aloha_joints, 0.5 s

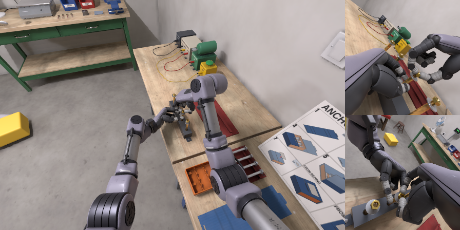R joints 48 0 77 26 -97 -36, 663 -192 901, 0 0 -100, 70 72 0, 1, tips 15 33 107, 22 56 109, 5 43 71, -11 40 63, -27 38 57. L joints 53 -19 32 72 -51 -4, 662 -184 871, -24 -96 -16, -97 25 0, 5, tips 15 -37 124, 21 -56 125, 5 -56 125, -12 -43 56, -28 -41 51. Torso joints 350. Base. Head -16 52. Camera 233 -20 1457, 60 -17 -78, -27 -96 0
[0.918, -0.329, 0.564, 1.260, -0.891, -0.073, 0.05, 0.015, -0.037, 0.124, 0.021, -0.056, 0.125, 0.005, -0.056, 0.125, -0.012, -0.043, 0.056, -0.028, -0.041, 0.051, 0.836, -0.003, 1.351, 0.447, -1.692, -0.629, 0.01, 0.015, 0.033, 0.107, 0.022, 0.056, 0.109, 0.005, 0.043, 0.071, -0.011, 0.040, 0.063, -0.027, 0.038, 0.057, 0.350, 0.000, 0.000, 0.000, -0.273, 0.902]

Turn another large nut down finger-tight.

[0.910, -0.330, 0.576, 1.252, -0.892, -0.064, 0.00, 0.018, -0.054, 0.118, 0.020, -0.049, 0.123, 0.005, -0.044, 0.118, -0.012, -0.043, 0.056, -0.028, -0.041, 0.051, 0.717, -0.245, 1.431, -0.396, -1.529, 0.253, 0.00, 0.016, 0.040, 0.105, 0.021, 0.049, 0.106, 0.005, 0.044, 0.066, -0.011, 0.041, 0.058, -0.027, 0.038, 0.053, 0.350, 0.000, 0.000, 0.000, -0.274, 0.902]
